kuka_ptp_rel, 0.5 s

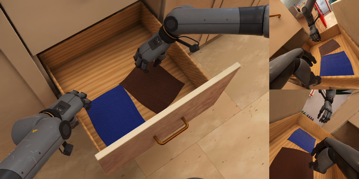R joints 84 64 -99 87 138 -43 -68, 593 -187 569, 1 0 -100, 15 99 1, 19, tips 17 29 124, 25 64 125, 6 65 124, -14 65 121. L joints 106 67 -121 113 132 -11 -33, 558 108 615, 6 -12 -99, -46 88 -13, 43, tips 17 -17 124, 26 -77 125, 6 -77 125, -15 -77 121. Torso joints 343. Camera 222 138 1464, 34 -23 -91, -56 -83 1

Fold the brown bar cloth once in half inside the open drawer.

R: PTP_REL {A1 -10.76, A2 -12.10, A3 4.87, A4 -17.26, A5 0.92, A6 -7.77, A7 -17.51}
R: GRIP(43.7)
R: SET_thumb({thumb_x 0.0, thumb_y -9.4, thumb_z 0.0})
R: SET_index({index_x 0.6, index_y 8.5, index_z 0.0})
R: SET_middle({middle_x 0.0, middle_y 9.5, middle_z 0.0})
R: SET_ring({ring_x -1.2, ring_y 9.2, ring_z 0.0})
L: PTP_REL {A1 0.36, A2 -0.25, A3 -0.46, A4 -0.09, A5 1.23, A6 0.26, A7 -1.03}
SET_torso({t1 1.2})
